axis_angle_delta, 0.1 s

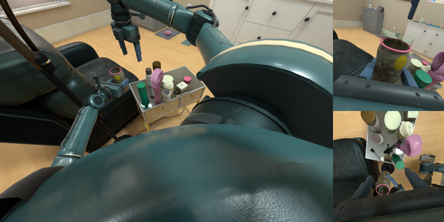R 530 -336 286, -1 0 -100, -100 -6 1, 87. L 569 -253 169, 46 -86 -24, -88 -47 0, 59. Camera 76 -54 567, 37 -43 -83, -76 -65 0

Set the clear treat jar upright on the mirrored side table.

right position: 1.9 4.7 0.2; rotation: 0.04 -0.06 -1.00 4.1
left position: 0.0 0.0 0.0; rotation: -0.71 -0.68 0.21 0.1; gripper: 5.0
